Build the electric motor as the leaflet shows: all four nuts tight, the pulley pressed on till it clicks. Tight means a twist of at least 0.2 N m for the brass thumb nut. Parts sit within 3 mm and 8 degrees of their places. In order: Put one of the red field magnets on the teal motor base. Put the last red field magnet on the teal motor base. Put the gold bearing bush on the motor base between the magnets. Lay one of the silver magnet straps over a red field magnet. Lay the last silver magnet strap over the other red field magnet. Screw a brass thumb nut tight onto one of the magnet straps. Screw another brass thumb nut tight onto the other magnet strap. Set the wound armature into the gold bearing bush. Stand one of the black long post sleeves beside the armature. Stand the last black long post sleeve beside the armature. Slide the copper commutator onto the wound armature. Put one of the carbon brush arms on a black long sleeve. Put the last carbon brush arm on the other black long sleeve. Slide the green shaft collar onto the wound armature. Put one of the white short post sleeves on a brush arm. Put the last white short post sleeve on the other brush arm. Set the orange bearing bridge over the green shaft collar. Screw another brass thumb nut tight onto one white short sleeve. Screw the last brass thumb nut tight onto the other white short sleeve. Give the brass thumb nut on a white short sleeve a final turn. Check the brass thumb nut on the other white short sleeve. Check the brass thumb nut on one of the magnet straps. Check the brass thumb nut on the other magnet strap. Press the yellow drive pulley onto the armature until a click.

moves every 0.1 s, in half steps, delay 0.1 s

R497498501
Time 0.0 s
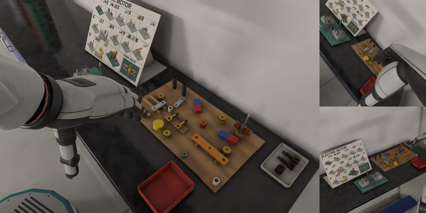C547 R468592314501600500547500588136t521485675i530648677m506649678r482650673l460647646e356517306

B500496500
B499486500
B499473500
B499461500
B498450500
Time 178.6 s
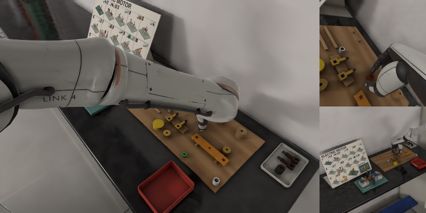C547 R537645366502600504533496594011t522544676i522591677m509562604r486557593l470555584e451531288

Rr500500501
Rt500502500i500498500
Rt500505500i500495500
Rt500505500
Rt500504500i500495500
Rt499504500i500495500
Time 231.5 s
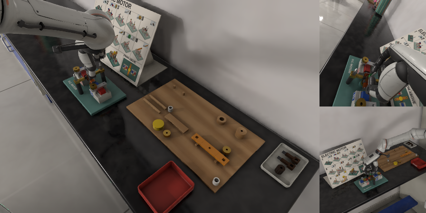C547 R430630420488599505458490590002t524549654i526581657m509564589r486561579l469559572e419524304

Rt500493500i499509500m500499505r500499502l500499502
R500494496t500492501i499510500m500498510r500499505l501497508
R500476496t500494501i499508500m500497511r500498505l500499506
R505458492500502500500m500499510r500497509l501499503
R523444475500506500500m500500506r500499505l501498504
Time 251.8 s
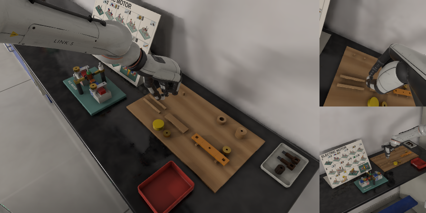C547 R498629388504600503591495540001t520550677i523581678m509562594r486558584l470558576e419517291

R380452533499510502500
R376458530498510503500m500501497r499502498l500501498
R375460532498510503500
R376462535498510503500t504520494m500502498r499502499l500501499
R374462534498510503500
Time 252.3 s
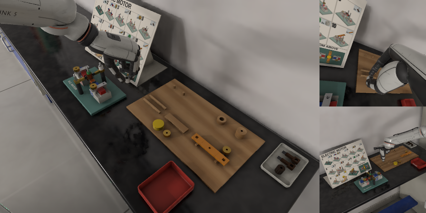C547 R467616397505600502595495531001t520550677i523581678m509563590r486559580l469559573e408514288

R375464532498510503500
R375466532499510502500
R378476532499508502500
R384490530500506504500
R407516524498504503500
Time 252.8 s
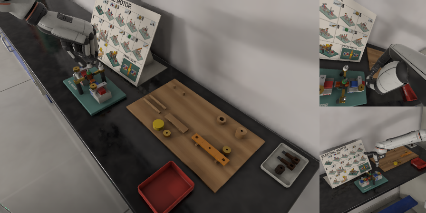C547 R434607406505600501598495522002t521549677i523581678m509564589r486560580l469560572e400516293

R432536518
R464546508500502504500
R487542501
R499524497
hold
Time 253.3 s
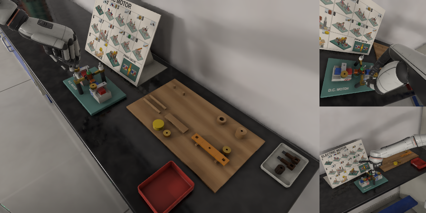C547 R418616410504600500598496519002t521549677i523581678m509564589r486560580l469560572e395520301

hold
R501498498
hold
hold
R502498497
hold
R502498497
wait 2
R502498497501500498500
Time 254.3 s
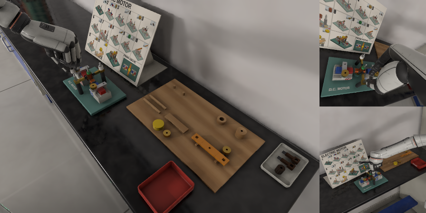C547 R418617410503600500598497519002t521549677i523581678m509564589r486560580l469560572e395520301

R500502496
R500506496
R500508496498500499500
R502508497
R501508498
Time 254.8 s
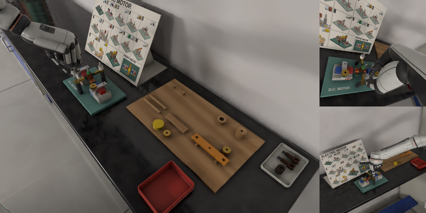C547 R418618410504600500598496519002t521549677i523581678m509564589r486560580l469560572e395520302

R501510498
R500510496
R500510496
R499508497
R501508498
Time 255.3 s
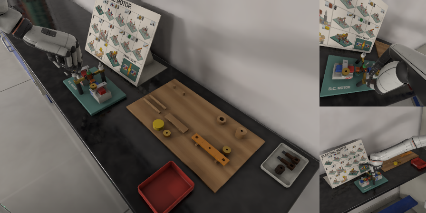C547 R418621410504600500598496519002t521549677i523581678m509564589r486560580l469560572e395520303

R502510497
R502510497
R501508498
R501508498
R502508497
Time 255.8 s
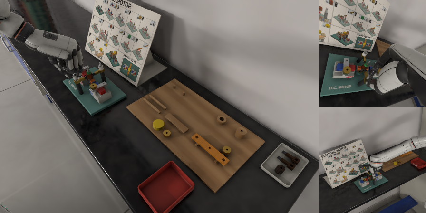C547 R418624410504600500598496519002t521549677i523581678m509564589r486560580l469560572e395521304

R502508497
R501508498
R501508498
hold
hold
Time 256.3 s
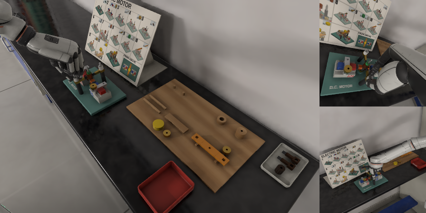C547 R418627410504600500598496519002t521549677i523581678m509564589r486560580l469560572e395522305

hold
hold
Rt505520494r500501499
Rt502510497i501490497r500501500
R502500497500498500500t499500500i500499500r500499500
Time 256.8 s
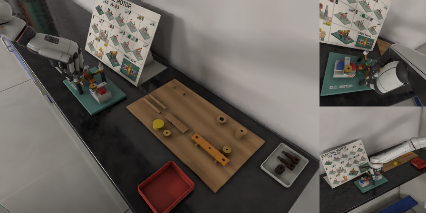C547 R418627410504600500598496519002t521549677i523581678m509564589r486561579l469560572e395522305

Rt500499500i500501500r500499500
R500500496500502500500t500499500i500502500
Rt500499500i500502500
R501498498t500498500i499503500
R501486498t501492499i499509499m500497504r500498503l501498504
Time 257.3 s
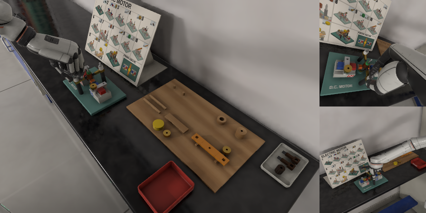C547 R418627410504600500598496519006t520547677i523584679m509564589r486560580l469560572e395522305

R501466498502498501500t501489499i499512499m500499505r500498509l500499505
R511448490t500492500i499510500m499498511r500498507l500498505
R533436478500496500500t500497500m499499507l501496505
R559442464500494500500m500500504r500500503l501497505
R583458451500492500500m500500503r500500503l501499505
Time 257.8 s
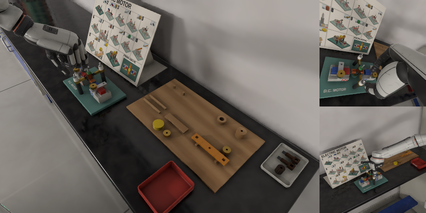C547 R423616407504600500598496521021t521537677i521596678m509561599r486557587l469556579e396519299

R599478442500490500500m500500503r500500503l500501504
R603490438500488500500m500500503r500500503l501500503
R606498434500488500500m500500503r500500503
R606502434499488497500m500500503r500500503
R607504435499488497500m500500503
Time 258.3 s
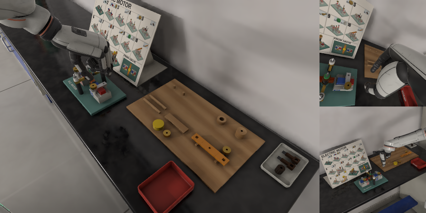C547 R450612392503600501595497532020t521537676i521597678m509561602r486557593l470555584e403512282

R610506435501486498500m500501503
R607506435501486498500
R607506435499486497500
R606506437499486497500
R605506436501486498500
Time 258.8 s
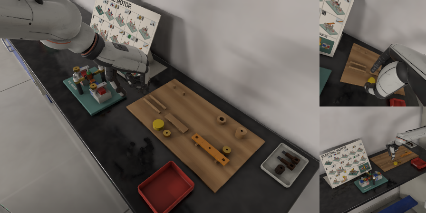C547 R479614375503600501589497545021t521537676i521596678m509562605r486557594l470555585e405510271

R603504438501486498500
R602504439501488498500
R599506442501488498500
R594506446501488498500
R591508446500490496500
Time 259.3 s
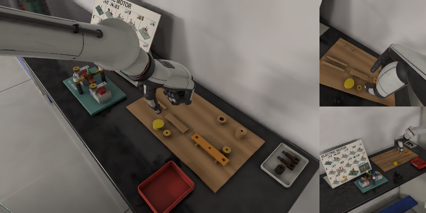C547 R507616359502600502583497556021t521537676i521596678m509562606r486557594l470555585e411511271

R588510447499492497500
R588516447501492498500
R587524449501492498500
R578538455501492498500
R567552462501494498500
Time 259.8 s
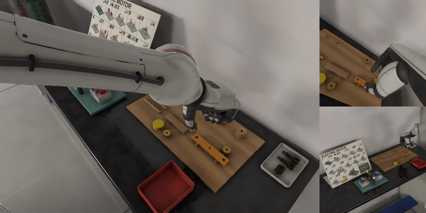C547 R531621346503600502578497563021t521537676i521596678m509562606r486557594l470555585e423513273

R542556475501496498500
R517550487
R502534497
R497514501
hold
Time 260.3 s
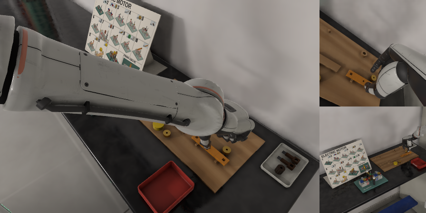C547 R539633341502600502576497565021t521537676i521596678m509562606r486557594l470555585e435518276

hold
hold
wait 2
R494498501
hold
hold
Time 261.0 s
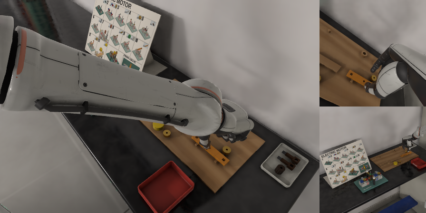C547 R539633341503600503576496565021t521537676i521596678m509562606r486557594l470555585e434518276

hold
R497514498t500501500i500497499
R497528498t501507499i501492498m500500498r500500498l500501498
R497544498t500502500i500497500m499500500r499500500l500501500
R499546497t501507499i501493499m500500497r500500498l500500498
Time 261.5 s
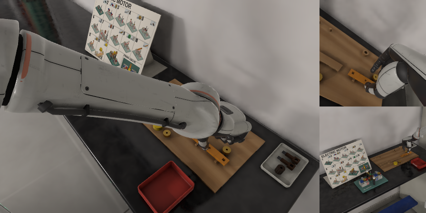C547 R538637341503600502576496565018t521539676i522594677m509562605r486557593l470555584e435518277

R498542499t499497501i499503501m500500501r500500501l500499501
R498526499499500497500m500500501
R498512499t499496501
hold
Rt500498500
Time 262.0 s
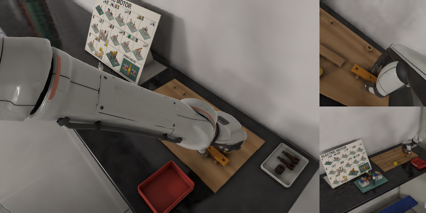C547 R539645341504600502576496565016t522540676i521594678m509562605r486557593l469555584e439521279

hold
Rt500502500i500497500
Rt500503500i500495500
hold
Rt499504500i500495500
Ri500495500
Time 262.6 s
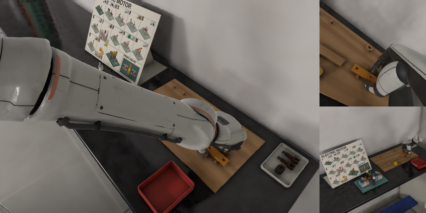C547 R539645341504600502576496565013t522541676i522590678m509562605r486557594l469555584e439521279

R499502502t500504500i501495500
Rt500505500i501494500
Rt500501500i500499500
Rt501507498i501494498m500500499r500500499l501501499
Rt501514496i502488496m500500495r500500496l501501496
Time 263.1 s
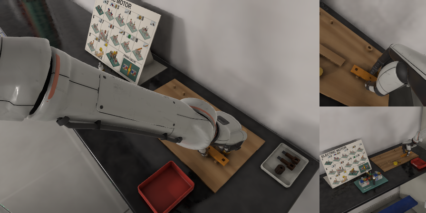C547 R539645341504600502576496565010t521542677i522585679m509562605r486557594l469555584e439521279

R497500501t501518495i502485495
R497482501501498498500m500500495r500500496l501501496
R492460505501494498500t502518495i502485495m500500496r500500496l501501496
R474436519500488500500m500500496r500500496
R450426534500480500500m500500496r500501496l500501497
